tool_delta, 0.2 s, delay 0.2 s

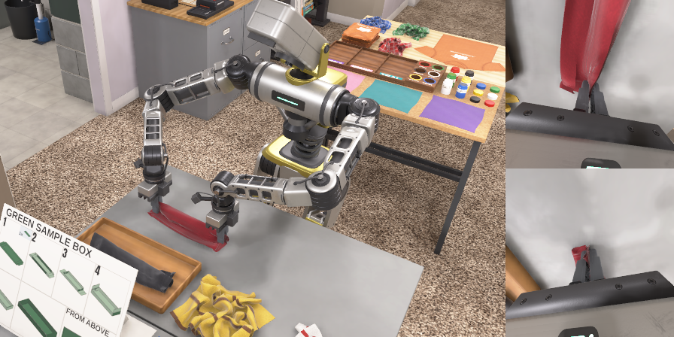R -256 1118 1277, 0 100 0, 52 0 86, 4. L -39 1119 1152, 0 100 0, 52 0 86, 6. Base. Camera 1952, 3 59 80, 100 -5 0

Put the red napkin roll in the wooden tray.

R501500496499500500500 L499500496500500500499 B500500500
